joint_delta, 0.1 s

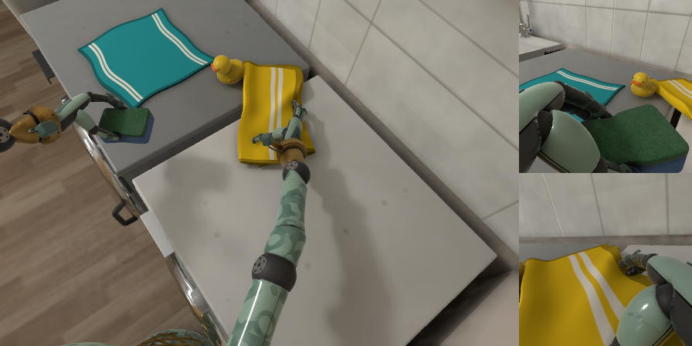R joints 94 17 35 25 22 -14 2, 678 -195 14, 52 67 -53, 81 -58 6, 81, tips 11 -31 88, 18 110 90, 3 110 91. L joints 141 30 30 84 -7 -17 20, 536 100 131, 14 -73 -67, -99 -16 -4, 49, tips 13 -6 104, 18 -68 106, 4 -69 105. Torso joints 549. Camera 191 -200 710, 44 2 -90, 15 -99 6

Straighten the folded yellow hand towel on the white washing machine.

R490494500483501490503500t498499498i500500500m498499502 L498499501497500499500485t501496500i500502500m500503499
